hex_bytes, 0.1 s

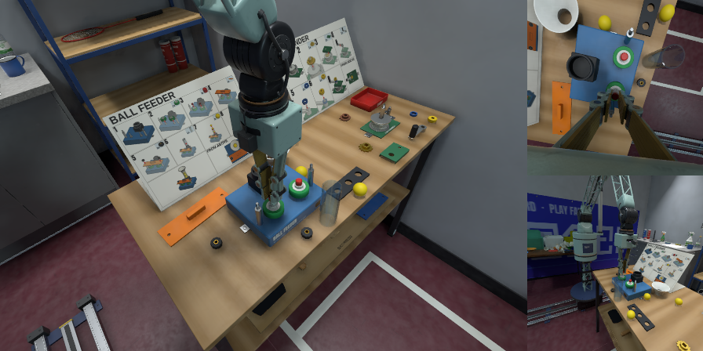R -20 495 444, 0 100 0, 72 0 -69, 16. Base. Camera 626, -6 70 71, 100 8 0

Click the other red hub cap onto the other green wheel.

80D80080E800800800F34800800800
